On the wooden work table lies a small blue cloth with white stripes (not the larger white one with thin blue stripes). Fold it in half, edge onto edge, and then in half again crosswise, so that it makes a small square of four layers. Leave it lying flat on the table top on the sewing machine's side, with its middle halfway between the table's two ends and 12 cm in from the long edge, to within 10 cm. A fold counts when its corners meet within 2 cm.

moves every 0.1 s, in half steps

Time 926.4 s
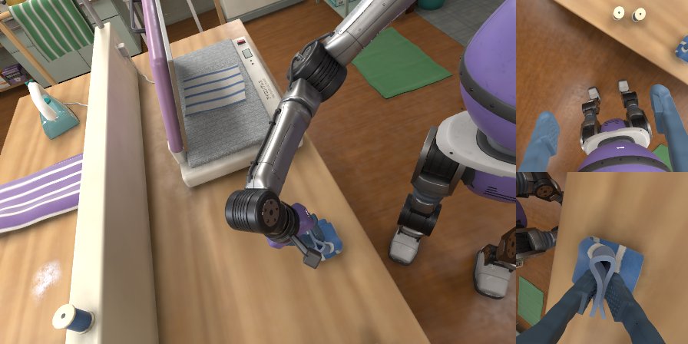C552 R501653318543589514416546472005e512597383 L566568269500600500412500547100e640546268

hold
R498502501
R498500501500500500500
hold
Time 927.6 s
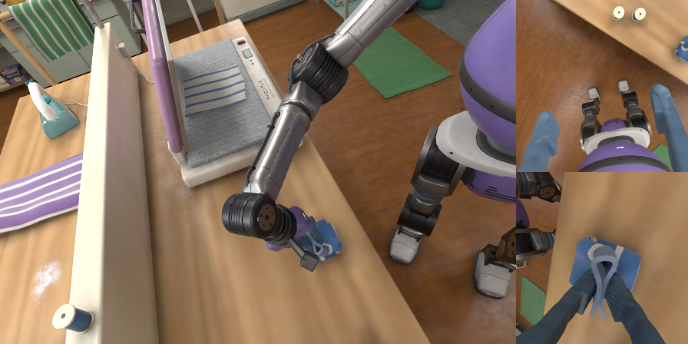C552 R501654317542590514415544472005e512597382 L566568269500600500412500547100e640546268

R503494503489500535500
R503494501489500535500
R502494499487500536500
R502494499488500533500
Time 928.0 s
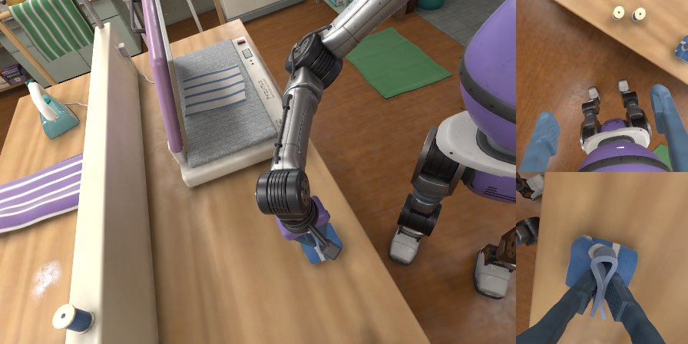C552 R502652318515599505406516469005e511598393 L567568269500600500412500547100e640546268

R503496501493500520500
hold
hold
hold
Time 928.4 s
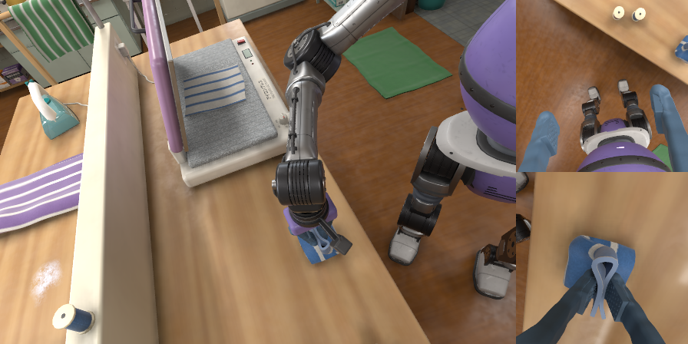C552 R502652318507600502405507469005e511598396 L567568269500600500412500547100e640546268

hold
R498504501505500485514
R497508499509500470511
R497508497511500465500
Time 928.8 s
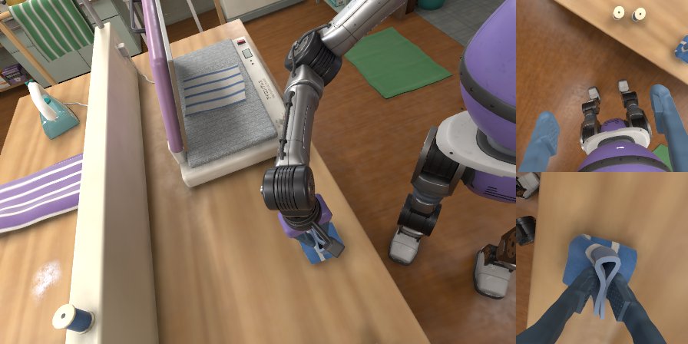C552 R502653318518598506407519469018e511598392 L567568269500600500412500547100e640546268

R497508499511500465500
R497506499511500465500
R497506499510500468500
R499504498507500480500
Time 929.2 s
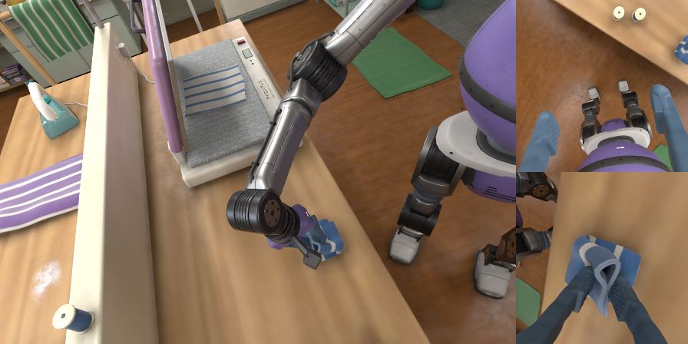C552 R501654318543589514415545472016e512597382 L567568269500600500412500547100e640546268

R500502500
hold
hold
R500500500
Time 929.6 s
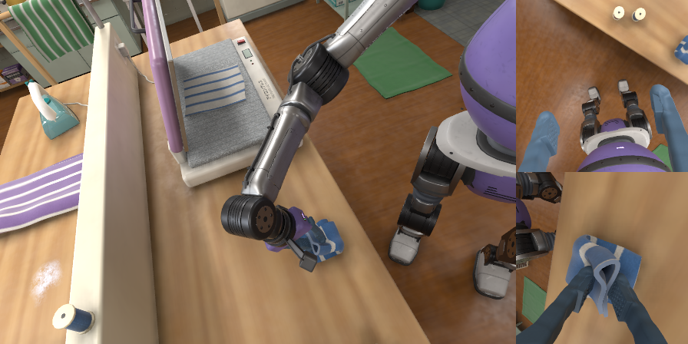C552 R501654317546588515417548472016e512597380 L567568269500600500412500547100e640546268

R500500500500500500492
R500500500500500500492
R500500500500500500492
R500500500500500500494
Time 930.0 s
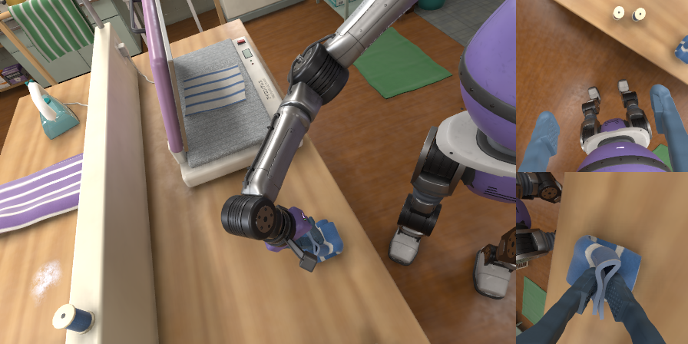C552 R501654318546588515417548472007e512597380 L567568269500600500412500547100e640546268

hold
hold
hold
R500500500500500500490
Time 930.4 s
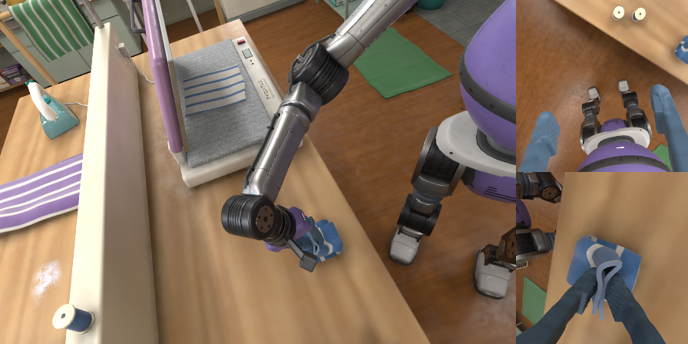C552 R501654318546588515417548472005e512597380 L567568269500600500412500547100e640546268

hold
hold
R503496501499500509500
R508486503496502521500
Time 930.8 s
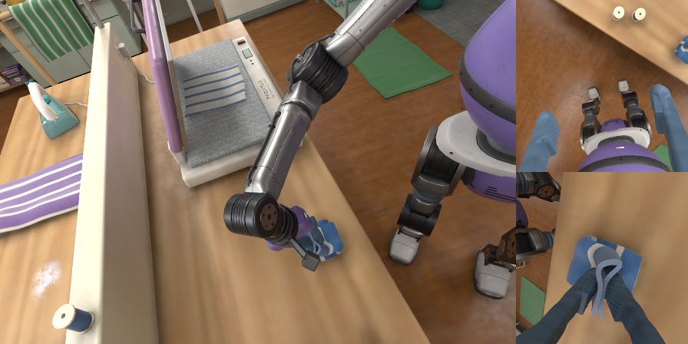C552 R501654318541590514414544472005e512597381 L566568269500600500412500547100e640546268

R514480507493502531500
R521480509492502534500
R525480509492500534500
R531480511494500533500
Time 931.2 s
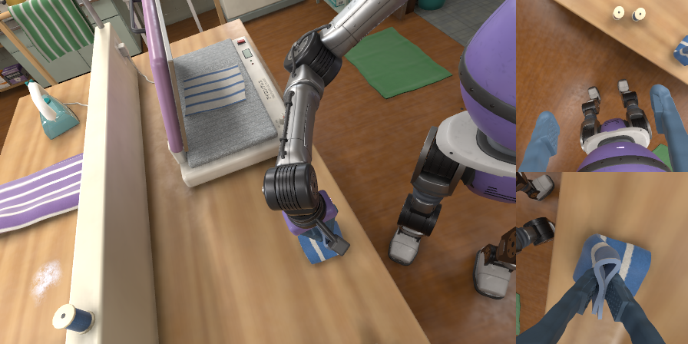C552 R506649320517598508406518471005e511598393 L567568269500600500412500547100e640546268

R534484514494500533500
R536492513494500533500
R532498510495500535500
R528502510495500535500
